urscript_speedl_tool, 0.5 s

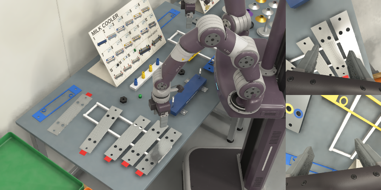R 243 1345 1796, 0 100 0, -3 0 -100, 94. L 73 1315 1093, 1 100 0, 31 0 -95, 64. Base. Camera 1445, 0 73 68, 100 0 0

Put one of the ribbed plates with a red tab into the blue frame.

speedl(in_tool([-0.001, 0.000, 0.000, 0.00, 0.00, 0.00]), a=5) # right
rq_move(0) # right
speedl(in_tool([-0.099, 0.005, 0.161, 0.01, 0.01, -1.08]), a=5) # left
rq_move(81) # left
set_base([0.000, 0.000, 0.000])
